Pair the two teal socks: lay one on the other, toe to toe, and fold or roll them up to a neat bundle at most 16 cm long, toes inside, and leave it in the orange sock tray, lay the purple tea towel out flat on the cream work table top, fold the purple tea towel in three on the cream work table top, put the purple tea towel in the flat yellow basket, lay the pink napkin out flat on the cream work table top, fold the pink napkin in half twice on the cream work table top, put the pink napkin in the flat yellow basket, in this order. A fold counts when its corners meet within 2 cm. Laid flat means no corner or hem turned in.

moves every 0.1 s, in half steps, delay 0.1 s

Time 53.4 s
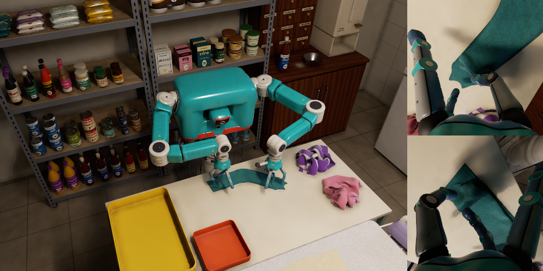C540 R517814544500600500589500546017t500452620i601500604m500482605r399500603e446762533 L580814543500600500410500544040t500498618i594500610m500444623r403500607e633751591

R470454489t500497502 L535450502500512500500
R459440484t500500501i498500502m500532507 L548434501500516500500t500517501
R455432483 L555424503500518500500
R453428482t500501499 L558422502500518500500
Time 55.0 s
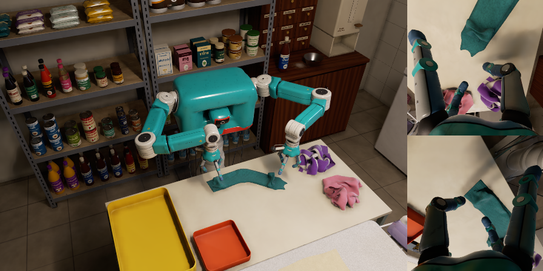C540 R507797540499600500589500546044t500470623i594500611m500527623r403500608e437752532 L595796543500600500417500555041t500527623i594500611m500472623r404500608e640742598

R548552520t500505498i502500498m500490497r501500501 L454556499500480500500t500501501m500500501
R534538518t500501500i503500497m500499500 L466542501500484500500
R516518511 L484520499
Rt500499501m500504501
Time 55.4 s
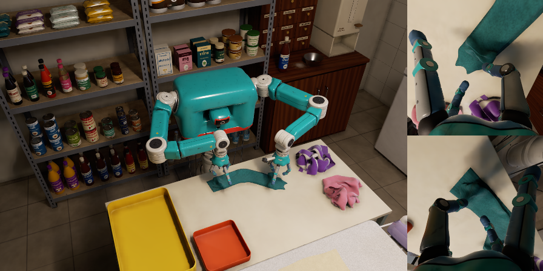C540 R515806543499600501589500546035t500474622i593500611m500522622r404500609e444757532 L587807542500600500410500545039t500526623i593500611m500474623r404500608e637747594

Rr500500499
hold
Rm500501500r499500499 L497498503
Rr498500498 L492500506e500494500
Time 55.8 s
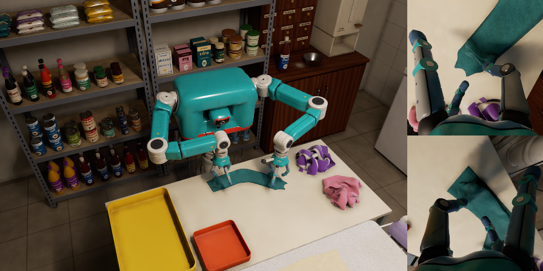C540 R516807544499600500589500546039t500473623i593500611m500526623r406500610e445757532 L587808542500600500410500544039t500527623i593500611m500474623r404500609e636748594

Rr498500498 L485502508
Rr497500497 L478504510
L476508512
L478510512
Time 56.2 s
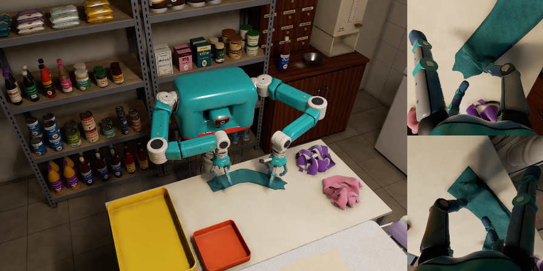C540 R516807544500600500589500546040t500473623i593500611m500527623r407500611e445757532 L584809544500600500410500544039t500527623i593500611m500474623r404500609e635747593

L480510511
L482512511
L485512510
L490514507
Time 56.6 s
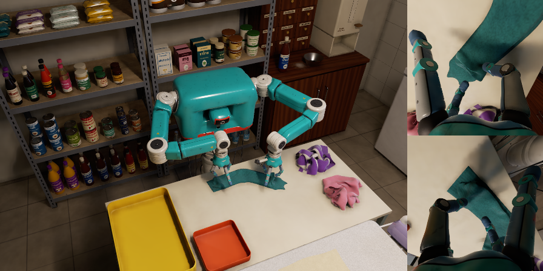C540 R516807544500600500589500546040t500473623i593500611m500527623r406500611e445757532 L579812546500600500410500544039t500527623i593500611m500474623r404500609e634749592

L494514505
L498514501
L500514500
L502516501
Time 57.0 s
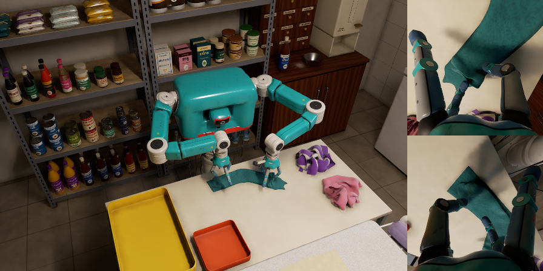C540 R516807544500600500589500546040t500473623i593500611m500527623r406500611e445757532 L578816546500600500410500544039t500527623i593500611m500474623r404500609e633752591

L502518501
L502518499
L504516499
L504510499
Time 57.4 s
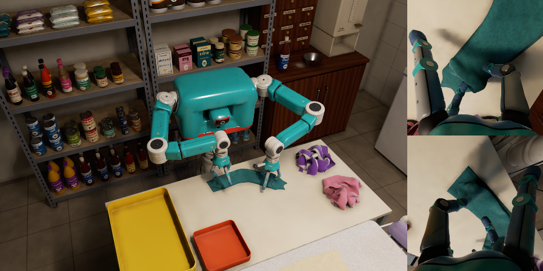C540 R516807544500600500589500546040t500473623i593500611m500527623r406500611e445757532 L578820546500600500410500544039t500527623i593500611m500474623r404500609e633754591

L504506499
hold
hold
L499498502m500499500
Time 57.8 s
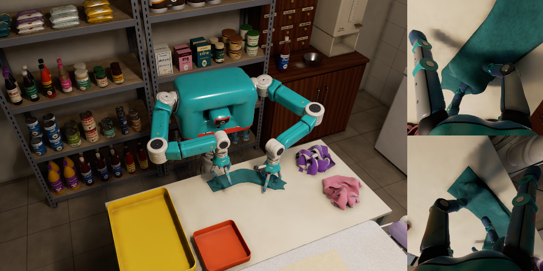C540 R516807544500600500589500546040t500473623i593500611m500527623r406500611e445757532 L579822546500600500410500544039t500527623i593500611m500474623r404500609e633755592

hold
L502498501t500507500m500492501
L512498495t500513499m500485500
L517498492t500514499m500484500
L511498497t500510499
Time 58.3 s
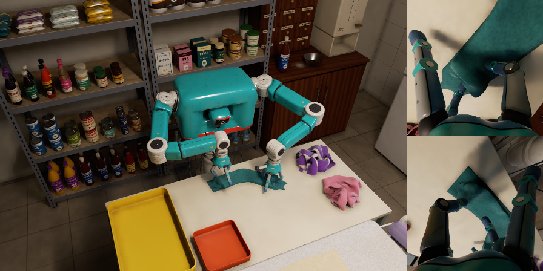C540 R516807544500600500589500546040t500473623i593500611m500527623r406500611e445757532 L581823545500600500410500544062t500538623i593500611m500463623r404500609e634755592

Lt500506500m500498500
Lm500503500
Lt500501500
Lt500496500
L504496499t500506500m500490500
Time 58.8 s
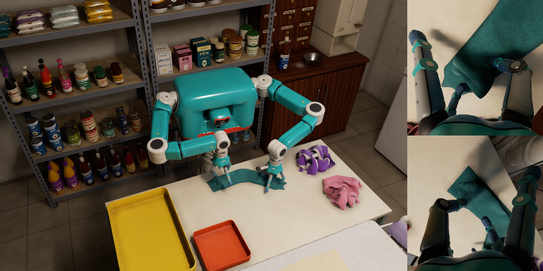C540 R516807544500600500589500546040t500473623i593500611m500527623r406500611e445757532 L582823544500600500410500544067t500542622i593500611m500462623r404500609e634755592

L514496494t500507501
L517496492
hold
L502496501
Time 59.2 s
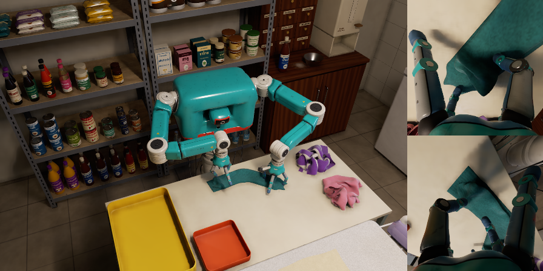C540 R516807544500600500589500546040t500473623i593500611m500527623r406500611e445757532 L584823543500600500410500544083t500549623i593500611m500452623r404500609e635755593

hold
Lt500499500
L497494503
L492486506
L492482506
L495490503
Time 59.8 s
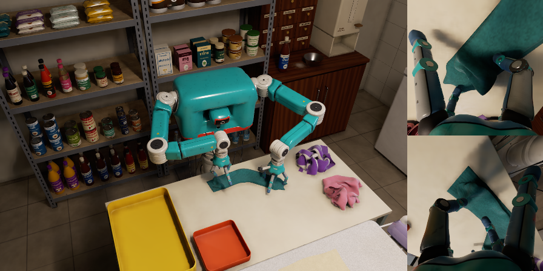C540 R516807544499600500589500546040t500473623i593500611m500527623r406500611e445757532 L584821544500600500410500544084t500549623i594500611m500451623r404500609e635754593

hold
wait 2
Lt500496500i503500497m500505500
hold
Lm500505500
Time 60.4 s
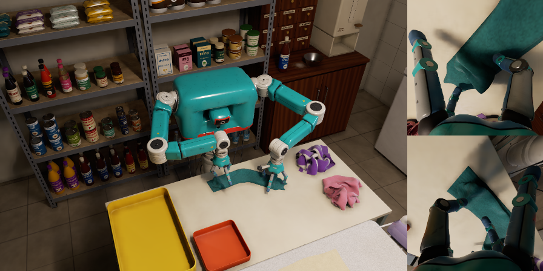C540 R516807544500600500589500546040t500473623i593500611m500527623r406500611e445757532 L583821544500600500410500544082t500548623i594500611m500452623r404500609e634754593

Lt500495500m500505500
Lm500505500
Lt500495500i503500497m500505500
Lt500495500m500505500
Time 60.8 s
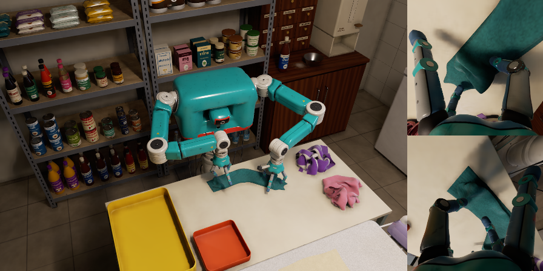C540 R516807544500600500589500546040t500473623i593500611m500527623r406500611e445757532 L583821544500600500410500544069t500542623i593500611m500459623r404500609e634754593

Lt500495500m500505500
Lt500495500m500505500
Lt500494500m500505500
Lt500494500m500505500
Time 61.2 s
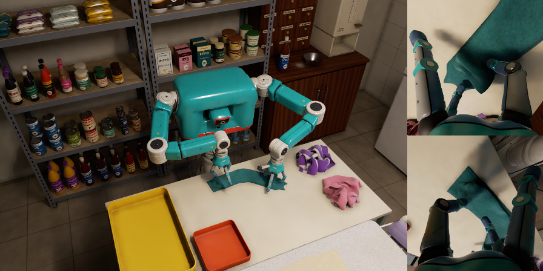C540 R516807544500600500589500546040t500473623i593500611m500527623r406500611e445757532 L583821544500600500410500544057t500535623i593500611m500465623r404500609e634754593

Lt500494500m500505500
Lt500494500m500505500
Lt500494500m500505500
Lt500494500m500505500
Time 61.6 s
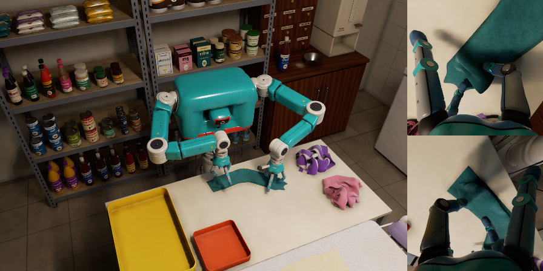C540 R516807544500600500589500546040t500473623i593500611m500527623r406500611e445757532 L583821544500600500410500544044t500528623i593500611m500470623r404500609e634754593

Lt500494500m500505500
Lt500494500m500505500
Lt500494500m500505500
Lt500494500m500505500
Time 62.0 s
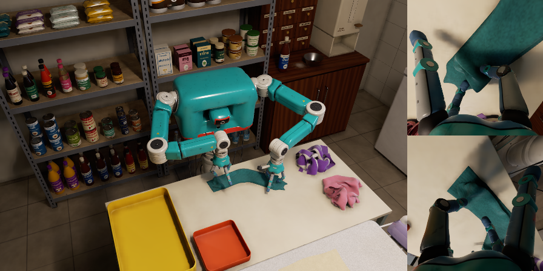C540 R516807544500600500589500546040t500473623i593500611m500527623r406500611e445757532 L583821544500600500410500544029t500519624i593500611m500477623r404500609e634754593

Lt500494500m500505500
Lt500494500m500505500
Lt500494500m500505500
Lt500494500m500505500
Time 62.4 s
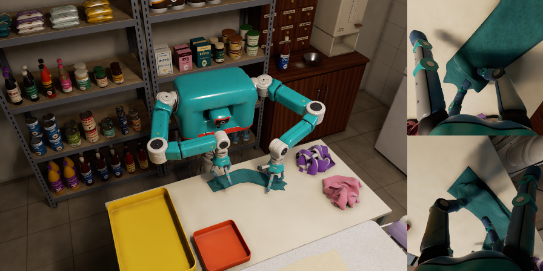C540 R516807544500600500589500546040t500473623i593500611m500527623r406500611e445757532 L583821544500600500410500544016t500512624i593500611m500482623r404500609e634754593

Lt500494500m500506500
Lt500493499m500506500
Lt500493499m500506499
Lt500493499m500507499
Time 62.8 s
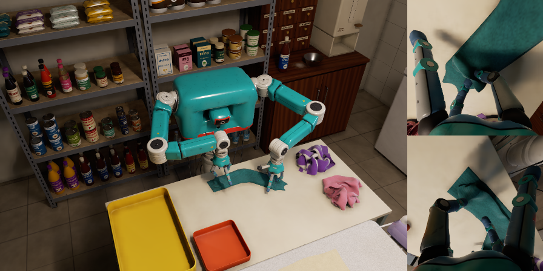C540 R516807544500600500589500546040t500473623i593500611m500527623r406500611e445757532 L583821544500600500410500544005t500506624i593500611m500487624r404500609e634754593

Lt500494499m500507499
Lt500494499m500507499
Lt500495498m500505498
Lt500489494i502500498m500513493r501500501
Lt500484490i499500500m500521487r504500503
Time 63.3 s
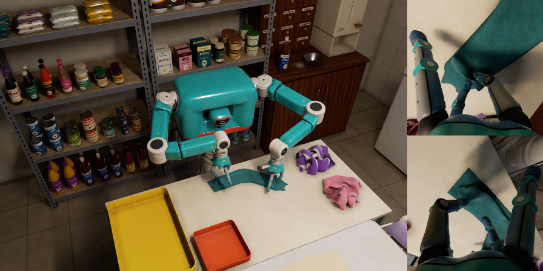C540 R516807544500600500589500546040t500473623i593500611m500527623r406500611e445757532 L583821544500600500410500544002t500504625i593500612m500488625r404500609e634754593

L497492503499500498500t500481488i497500503m500525484r505500505
L494484505495500494500i496500503r505500504
L490476505495500490500i496500503r505500504
L488470505494500486500r505500504
L488470505490500483500i496500502r506500504
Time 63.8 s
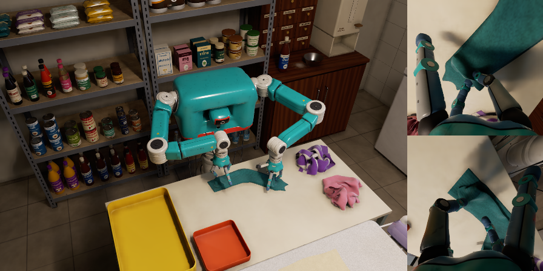C540 R516807544499600500589500546040t500473623i593500611m500527623r406500611e445757532 L582818544504600498410505544001t500503625i588500615m500489625r410500614e634752592

L490470505491500481500i498500501r505500504
L493472504491500481500i498500501
L493474504491500481500i496500503r503500502
L493476502491500481500i495500503r501500501
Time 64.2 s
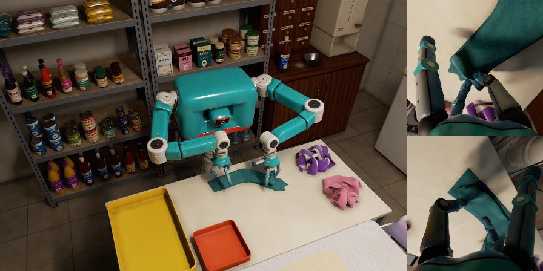C540 R516807544500600500589500546040t500473623i593500611m500527623r406500611e445757532 L580812545518598491412520543001t500503625i584500618m500489625r416500618e631748589

L495480503491500481500i497500502
L497484503492500483500i501500499
L499488504493500488500i501500499r499500499
L499492502
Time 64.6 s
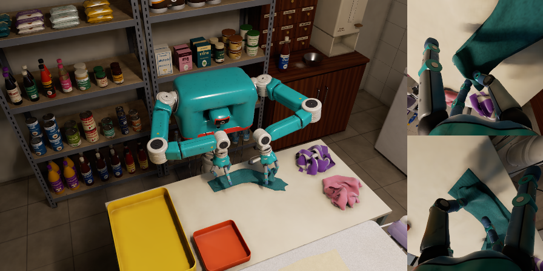C540 R516807544500600500589500546040t500473623i593500611m500527623r406500611e445757532 L580809545531594485416534541001t500503625i581500620m500488625r416500618e626744585

L499494502499500498500i498500501
Li497500501r502500501
Lr504500502
Li497500501
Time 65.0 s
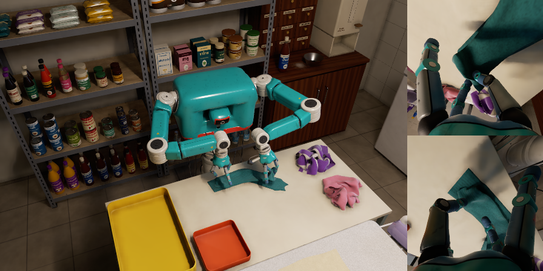C540 R516807544500600500589500546040t500473623i593500611m500527623r406500611e445757532 L580808545534593483417538541001t500503625i578500621m500488625r419500620e626744585

Lt500488492i501500500m500520488r501500500
Lt500510500i508500496m500497498r493500496
Lt500534502i511500493m500470500r489500493
Lt500546499i511500492m500460499r489500492
Lt500537497i511500492m500464499r492500494
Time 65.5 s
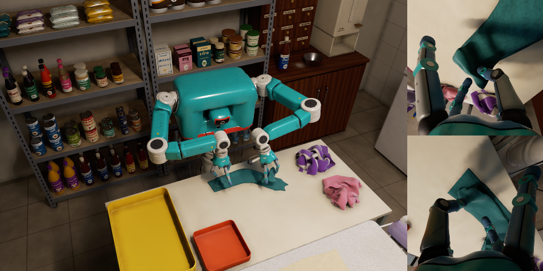C540 R516807544500600500589500546040t500473623i593500611m500527623r406500611e445757532 L580808545534593483417538541034t500524627i586500616m500475625r412500615e626744585

Li509500493m500480498r493500494
Lm500492499
Lt500502500
Li502500498r498500498
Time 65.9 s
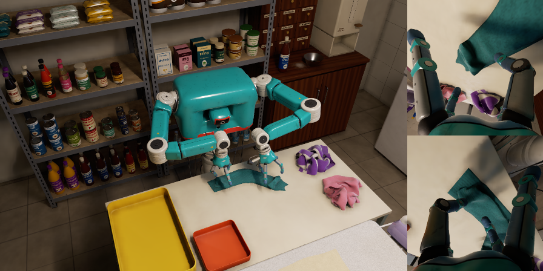C540 R516807544500600500589500546040t500473623i593500611m500527623r406500611e445757532 L580808545534593483417538541089t500551623i594500610m500449623r405500610e626744585

hold
hold
hold
L506494500504500507500t500491500i502500498m500508500r498500498
L511490497508500517500t500488500m500511500
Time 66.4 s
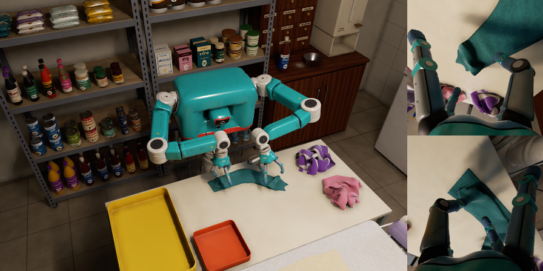C540 R516807544500600500589500546040t500473623i593500611m500527623r406500611e445757532 L580808545534593483417538541089t500552623i594500610m500449623r406500610e626744585

L518488495510500524500m500511500
L519486491511500526500t500492500m500512500
L521486492513500527500t500498500m500502500
L521488492515500527500t500490498i501500499m500514497r499500499
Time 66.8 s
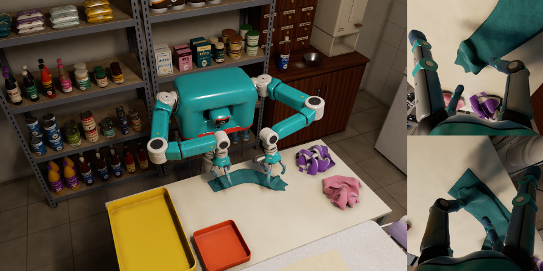C540 R516807544500600500589500546040t500473623i593500611m500527623r406500611e445757532 L583806544519598490412521543065t500540623i594500611m500460624r406500611e632744590

L518490495512500524500t500496500i503500497m500504500r498500498
L511494497507500519500t500495500i503500497m500504500
L507494498504500509500t500490497i502500498m500514496r498500498
Lt500499500i503500497m500501500r497500497
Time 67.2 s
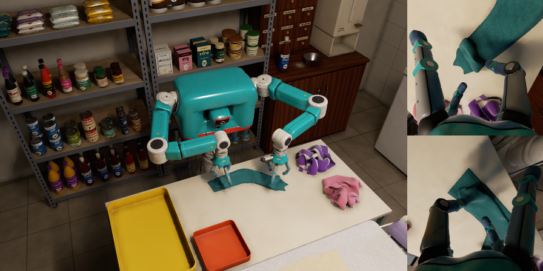C540 R516807544500600500589500546040t500473623i593500611m500527623r406500611e445757532 L586805542500600499410501544050t500532623i593500611m500468623r407500611e636746594

L499498502i502500498r498500498
Lt500504502i502500498
Lr498500498
Li504500496r498500498
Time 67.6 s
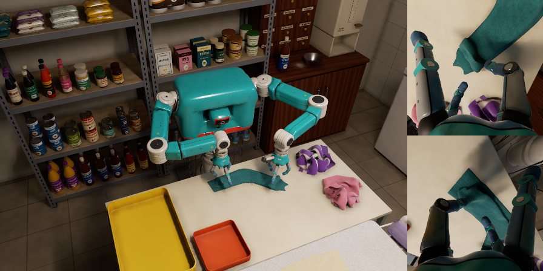C540 R516807544500600500589500546040t500473623i593500611m500527623r406500611e445757532 L586805542500600500410500544049t500532623i591500613m500469623r408500612e636746594

L499500502t500499500m500501500r496500496
L498504499500502500500t500490497i504500497m500513496r497500497
L497508497500506500500t500496500i505500496m500503500r495500496
L497512497500508500500t500492498i503500497m500510497r496500497
L495514496500508500500t500484493i499500501m500522490r499500499
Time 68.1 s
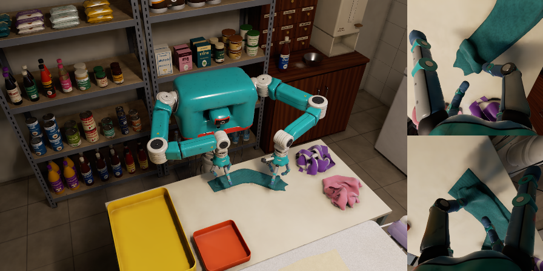C540 R516807544500600500589500546040t500473623i593500611m500527623r406500611e445757532 L586806542500600500411500546036t500526622i594500610m500476621r408500612e636746594

L494514498500508500500t500497499i501500499m500504499r498500498
L494516498500508500500t500507503i503500497m500491504r498500498
L492516498500508500500
L492516500500508500500
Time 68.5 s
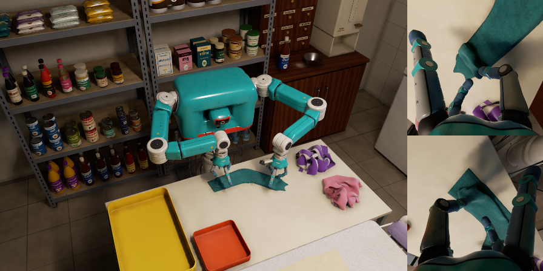C540 R516807544500600500589500546040t500473623i593500611m500527623r406500611e445757532 L585810541500600500414500551024t500521621i594500611m500483620r405500610e635749593

L491516504i503500497
L490516507
L487514511
L484512512498500499500
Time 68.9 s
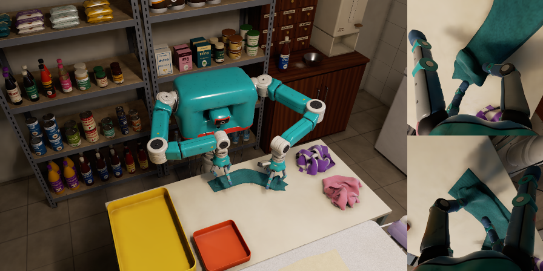C540 R516807544500600500589500546040t500473623i593500611m500527623r406500611e445757532 L583815541500600500416500554039t500526623i594500611m500474623r404500609e634751592

L483510514499502498500
L481508515497500497500
L481506515497500497500
L482504513497500495500
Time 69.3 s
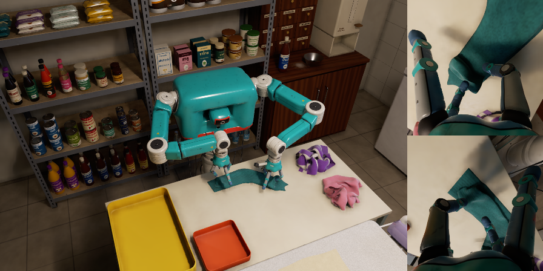C540 R516807544500600500589500546040t500473623i593500611m500527623r406500611e445757532 L579818544502600498416502554039t500526623i594500611m500474623r404500609e633753591

L482506511497500495500
L485508510
L489510509
L494510507
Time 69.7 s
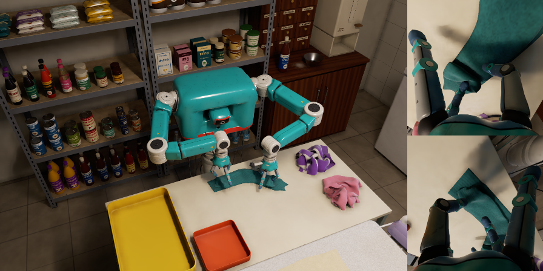C540 R516807544500600500589500546040t500473623i593500611m500527623r406500611e445757532 L576820546504600497416505555039t500526623i594500611m500474623r404500609e631754590

L497510503
L498506501m500499500
hold
hold
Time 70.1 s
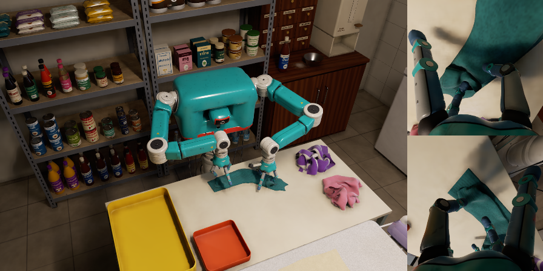C540 R516807544500600500589500546040t500473623i593500611m500527623r406500611e445757532 L575822546504600497416505554039t500526623i594500611m500474622r404500609e631755589

Lm500499501
hold
L504498499502498501500t500511500m500489501
L512500495503494503500t500513500m500487501
L512500493503494505500t500512500m500486501
L507498498t500507500m500490500
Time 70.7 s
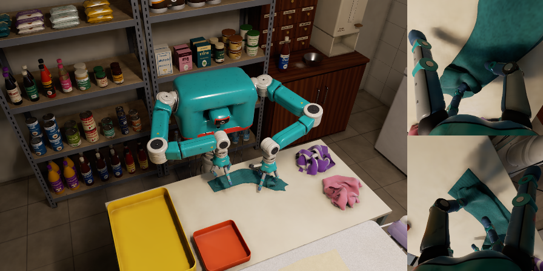C540 R516807544500600500589500546040t500473623i593500611m500527623r406500611e445757532 L576822546503600498415504553052t500534623i594500611m500468623r404500609e631755590

L502498501500498500500m500492500
Lt500501500i503500498m500499500
Lt500491498i501500499m500515497r502500502
Lt500482496i499500501m500526493r505500504
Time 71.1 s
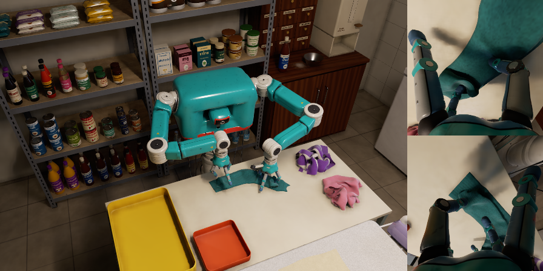C540 R516807544500600500589500546040t500473623i593500611m500527623r406500611e445757532 L577822545502600499414503551063t500539623i595500610m500462623r404500609e631755590

L504498499501500502500t500487497m500519495
L512500495501500504500t500502501i500500499m500498501r501500501
L512498495501500504500t500516503i502500498m500478505r496500497
Lt500518503i503500497m500475505
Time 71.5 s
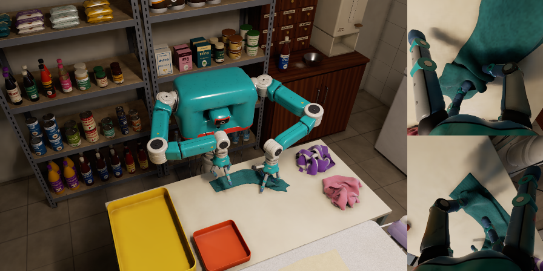C540 R516807544500600500589500546040t500473623i593500611m500527623r406500611e445757532 L578823545501600499414501551032t500527620i594500611m500481619r408500612e632756591

Lt500515501i503500497m500480502
Lt500511500i503500497m500485500r499500499
Lt500507500m500488500
L502498501t500506500m500489500
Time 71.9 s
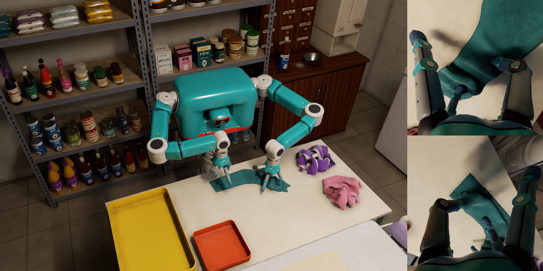C540 R516807544500600500589500546040t500473623i593500611m500527623r406500611e445757532 L579823544500600499414500551074t500546623i593500611m500458623r404500609e633756591

L507498496t500512499m500483499r499500499
L514500494t500512499m500483498
L510500495t500509499m500486498
Lm500492499
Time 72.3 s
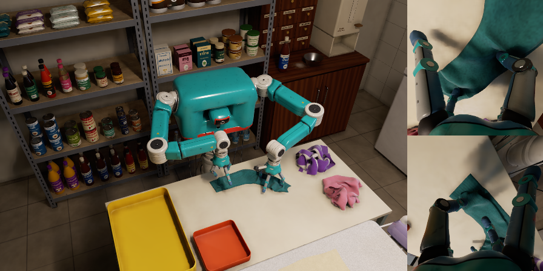C540 R516807544500600500589500546040t500473623i593500611m500527623r406500611e445757532 L580823543500600499414500551100t500557622i593500612m500444622r405500610e633756592

Lt500501500m500496500
Lt500492501m500506502r499500499
Lt500483501i502500499m500521502r501500500
Lt500475499i499500501m500534499r503500502
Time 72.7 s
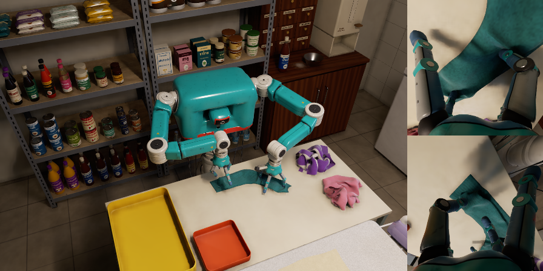C540 R516807544500600500589500546040t500473623i593500611m500527623r406500611e445757532 L581823543500600499414500551107t500558622i593500612m500438622r405500610e633756592

L501498502t500473496i496500503m500540494r505500504
Lt500482497i494500504m500527495r504500503
Lt500490498i495500504m500513497r503500502
Lt500488499i494500504m500508499r502500502
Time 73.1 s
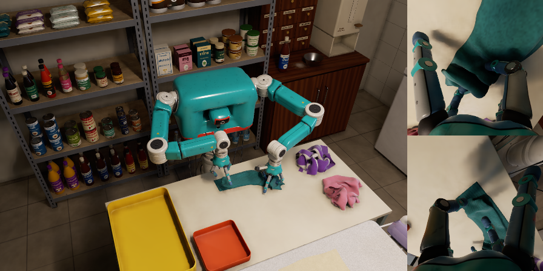C540 R516807544500600500589500546040t500473623i593500611m500527623r406500611e445757532 L581823543500600499414500551040t500529620i589500614m500476619r412500616e633756592

Lt500492500i494500504m500502501
Lt500496501i496500503m500499502
Li497500502
Lt500500502i501500499m500497502r499500499
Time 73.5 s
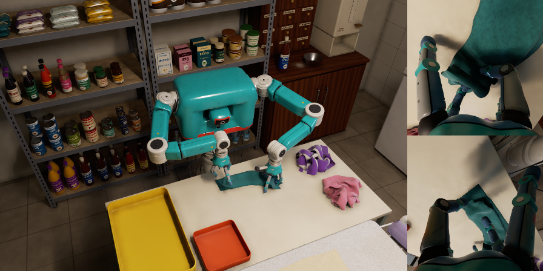C540 R516807544500600500589500546040t500473623i593500611m500527623r406500611e445757532 L581823543500600500414500551028t500521621i583500619m500479620r415500617e633756592

Li504500497m500497502r498500498
L499492502t500501501m500497502r497500498
L499482502t500500501i504500497
L499472502i504500497r497500498
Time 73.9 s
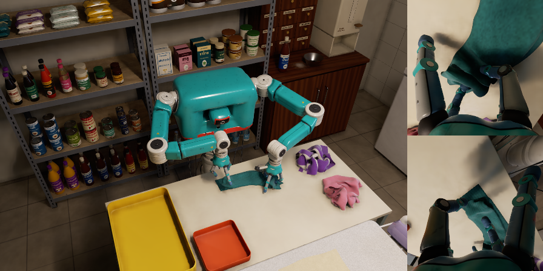C540 R516807544500600500589500546040t500473623i593500611m500527623r406500611e445757532 L581822543500600500414500551031t500521622i586500616m500477622r413500616e633755592

L499462502i504500497r496500497
L502460499i504500497r496500496
L509460496500498500500i504500497r496500497
L519464493500496500500t500506500i506500495m500497500r494500495
